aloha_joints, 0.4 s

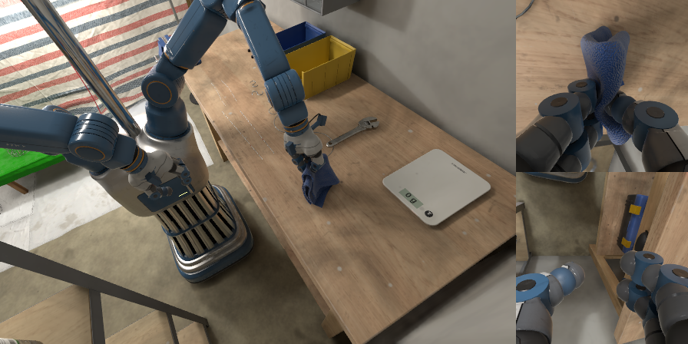R joints 1 35 44 113 -35 48 -32, 371 79 146, 0 30 -95, -10 95 30, 30, tips 0 -27 116, 15 25 117, -15 25 117. L joints 61 28 51 101 121 -48 30, 492 419 107, 30 12 -95, 92 24 32, 0, tips 0 13 117, 14 -10 121, -17 -8 119. Torso joints 160. Camera 825 170 642, -58 18 -80, 47 87 -14
[1.070, 0.497, 0.884, 1.760, 2.106, -0.834, 0.527, 0.00, 0.000, 0.013, 0.117, 0.014, -0.010, 0.121, -0.017, -0.008, 0.119, 0.014, 0.603, 0.766, 1.971, -0.609, 0.842, -0.566, 0.26, 0.000, -0.027, 0.116, 0.015, 0.025, 0.117, -0.015, 0.025, 0.117, 0.160]

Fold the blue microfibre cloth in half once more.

[1.010, 0.584, 0.927, 1.584, 2.235, -1.150, 0.235, 0.00, 0.000, -0.003, 0.106, 0.015, 0.004, 0.113, -0.015, 0.003, 0.113, 0.013, 0.604, 0.765, 1.970, -0.609, 0.843, -0.566, 0.26, 0.000, -0.027, 0.116, 0.015, 0.025, 0.117, -0.015, 0.026, 0.118, 0.160]
